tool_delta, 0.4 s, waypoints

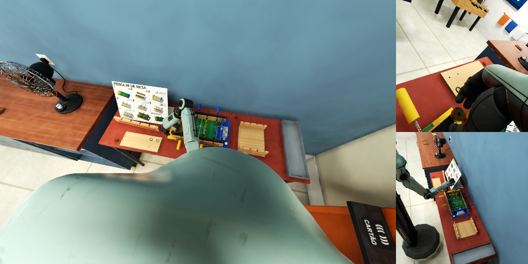R -182 831 444, 0 100 0, -97 0 -26, 39, tips 20 27 149, 31 85 150, 8 86 150, -13 48 79. Base. Head 20 62. Camera 944, 0 88 47, 100 0 0

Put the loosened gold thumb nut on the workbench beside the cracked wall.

R502501502500500577501t500499500i500500500m500500500r500500500 B500500500 E499500
